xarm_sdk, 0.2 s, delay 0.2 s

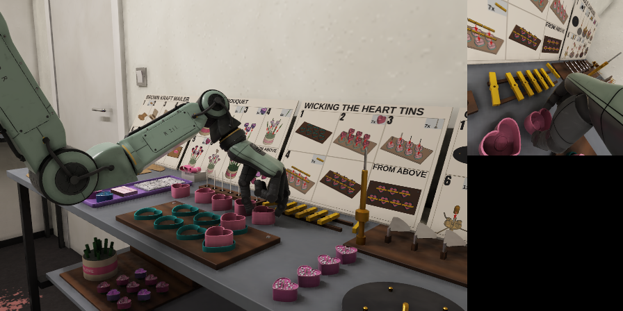R 649 -143 34, -1 0 -100, 50 -86 0, 29, tips 19 22 148, 19 88 150, 8 53 83, -13 48 74. Base. Camera -26 -736 329, 68 71 -19, 72 -70 0
arm.set_servo_cartesian([649.1, -143.3, 34.3, -179.9, 0.4, 30.2])
arm.set_gripper_position(217)
arm.move_thumb(19.5, 22.1, 148.4)
arm.move_index(19.4, 88.4, 149.8)
arm.move_middle(8.2, 52.6, 82.6)
arm.move_ring(-13.2, 48.4, 74.2)
base.move(0.0, 0.0, 0.0)

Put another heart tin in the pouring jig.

arm.set_servo_cartesian([649.2, -144.7, 46.5, -180.0, 0.4, 30.2])
arm.set_gripper_position(109)
arm.move_thumb(19.6, 32.7, 146.6)
arm.move_index(20.6, 77.6, 147.9)
arm.move_middle(8.2, 52.6, 77.5)
arm.move_ring(-13.2, 49.4, 70.2)
base.move(-0.1, 0.0, 0.0)
